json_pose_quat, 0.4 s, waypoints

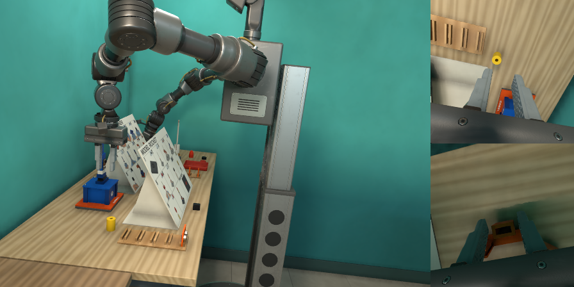R 584 -546 45, 42 0 -91, 1 -100 0, 41. L 453 344 229, 0 0 -100, 100 0 0, 28. Base. Camera 120 1257 546, 2 -97 -23, -99 -4 10
{"right": {"position": [0.584, -0.546, 0.045], "rotation": [0.001, -0.977, -0.003, -0.215], "gripper": 0.041}, "left": {"position": [0.453, 0.344, 0.229], "rotation": [0.001, 0.708, 0.706, -0.001], "gripper": 0.028}, "base": [0.000, 0.000, 0.000]}

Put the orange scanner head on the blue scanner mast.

{"right": {"position": [0.585, -0.546, 0.037], "rotation": [0.002, -0.976, -0.004, -0.216]}, "left": {"position": [0.454, 0.344, 0.229], "rotation": [0.002, 0.708, 0.706, 0.000]}}
